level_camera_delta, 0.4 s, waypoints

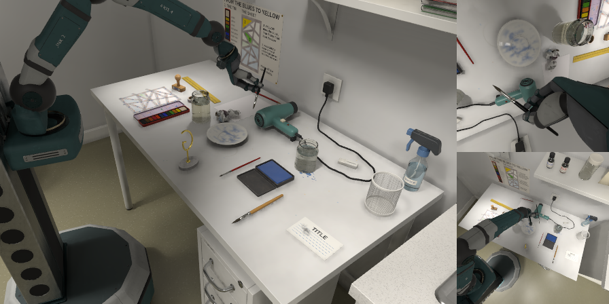R 104 523 1122, 90 41 -15, -27 79 55, 3, tips 16 36 124, 24 54 126, 7 54 125. Base. Camera 717, 0 58 81, 100 -1 0

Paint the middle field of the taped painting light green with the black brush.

R564485453518522480497t502513496i498493497m499494497 B500500499
